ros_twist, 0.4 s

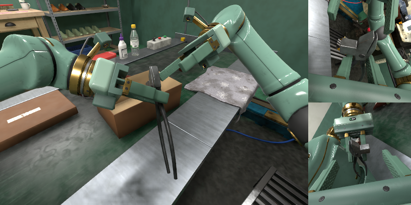R 584 -60 974, -57 76 -31, 75 32 -58, 90. L 529 -25 942, 1 -93 -38, -72 -26 64, 28. Head -3 37. Camera 292 -4 1113, 79 -4 -61, -5 -100 0

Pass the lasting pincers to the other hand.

right_twist: {linear: {x: 0.031, y: -0.043, z: 0.020}, angular: {x: 0.01, y: 0.01, z: 0.00}}
right_gripper: {position: 0.093}
left_twist: {linear: {x: 0.000, y: 0.000, z: 0.000}, angular: {x: 0.00, y: 0.00, z: 0.00}}
left_gripper: {position: 0.018}
head: {pan: 0.00, tilt: 0.00}
